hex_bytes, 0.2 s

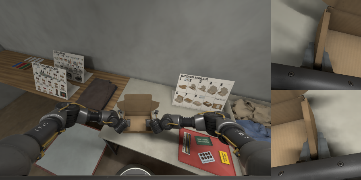R 132 798 373, 1 84 54, 100 0 -1, 10. L -93 798 374, -1 84 54, 100 0 0, 10. Base. Head 0 48. Camera 1619, 0 74 67, 100 0 0

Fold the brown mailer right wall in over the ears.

800800800800800800EE7800800800800800800EDD800800800800800
